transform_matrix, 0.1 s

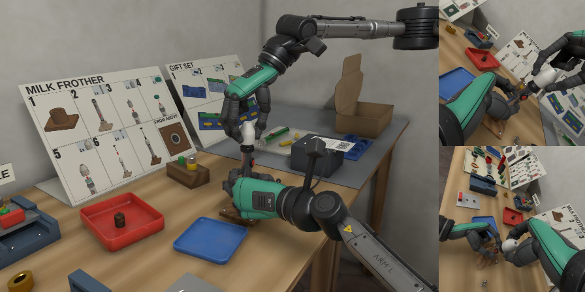R 531 33 179, 1 1 -100, 58 82 2, 24, tips 15 25 124, 24 63 126, 6 64 125, -10 43 56, -22 42 51. L 528 37 89, 63 -76 -17, -77 -64 0, 17, tips 15 -28 124, 24 -60 126, 6 -61 125, -10 -43 56, -22 -41 51. Base. Camera 196 570 383, 56 -75 -34, -81 -59 -2
right matrix: -0.818 0.575 0.013 0.531 0.575 0.818 0.014 0.033 -0.002 0.019 -1.000 0.179; gripper: 0.024; thumb: 0.015 0.025 0.124; index: 0.024 0.063 0.126; middle: 0.006 0.064 0.125; ring: -0.010 0.043 0.056; little: -0.022 0.042 0.051
left matrix: 0.112 -0.767 0.632 0.528 -0.134 -0.642 -0.755 0.037 0.985 0.000 -0.175 0.089; gripper: 0.017; thumb: 0.015 -0.028 0.124; index: 0.024 -0.060 0.126; middle: 0.006 -0.061 0.125; ring: -0.010 -0.043 0.056; little: -0.022 -0.041 0.051
base: 0.000 0.000 0.000

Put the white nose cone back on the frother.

right matrix: -0.818 0.575 0.013 0.530 0.575 0.818 0.014 0.032 -0.002 0.019 -1.000 0.176; gripper: 0.009; thumb: 0.017 0.044 0.120; index: 0.022 0.052 0.122; middle: 0.006 0.058 0.123; ring: -0.010 0.044 0.056
left matrix: 0.112 -0.767 0.632 0.528 -0.134 -0.642 -0.755 0.037 0.985 0.000 -0.174 0.089; gripper: 0.001; thumb: 0.019 -0.047 0.118; index: 0.022 -0.048 0.121; middle: 0.006 -0.054 0.122; ring: -0.011 -0.043 0.056; little: -0.021 -0.041 0.051
